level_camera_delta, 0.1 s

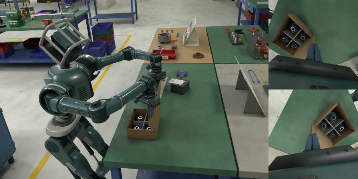R 30 776 1197, 4 99 11, -70 -4 71, 2. L 87 776 1477, 0 99 -12, 93 5 36, 2. Base. Camera 986, -4 46 89, 100 8 0

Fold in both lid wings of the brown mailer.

R497500505500516500498 L496498496501484500498 B500500500
